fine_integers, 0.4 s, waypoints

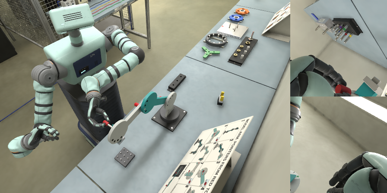R 507 -384 229, 90 44 0, -18 38 91, 3, tips 12 32 104, 18 47 105, 4 47 105. L 583 -213 206, 99 11 -7, -10 98 16, 9, tips 13 -29 104, 17 -52 105, 3 -50 105. Base. Camera 1019 -381 831, -49 45 -75, 72 69 -6
50660,-38373,22935,5784,16175,12243,293,1228,3168,10442,1785,4742,10547,359,4699,10515,58342,-21256,20550,454,16471,2110,894,1257,-2930,10425,1724,-5188,10488,343,-4980,10530,0,0,0

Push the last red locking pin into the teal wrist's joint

50691,-38273,22951,5771,16183,12238,311,1223,3179,10440,1782,4724,10541,361,4643,10535,60430,-22473,20930,613,15944,2076,0,1345,-3919,10126,1683,-4499,10279,370,-4624,10395,-1,-3,-3
